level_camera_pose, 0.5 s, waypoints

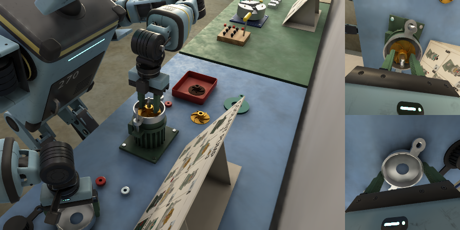R -232 688 402, 0 100 0, -98 0 -22, 99. L -56 557 699, -1 100 0, 89 1 -46, 40. Base. Camera 707, 2 65 76, 100 -3 0
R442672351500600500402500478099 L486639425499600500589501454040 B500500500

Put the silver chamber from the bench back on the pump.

R444656354501600500402501478089 L487624426499600500589501454040
